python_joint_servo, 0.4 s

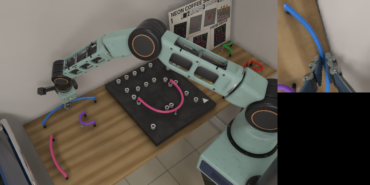R joints -20 68 13 61 -38 39 -31, 699 273 804, 35 -5 -94, 93 -14 35, 9. Torso joints 378. Base. Camera -51 547 1695, 48 -46 -75, -69 -72 0
arm.servo_j([-0.354, 1.188, 0.224, 1.072, -0.660, 0.680, -0.534])
arm.gripper.move(0.009)
torso.move(0.378)
base.move(0.000, 0.000, 0.000)

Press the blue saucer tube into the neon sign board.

arm.servo_j([-0.353, 1.058, 0.227, 1.180, -0.635, 0.711, -0.500])
arm.gripper.move(0.008)
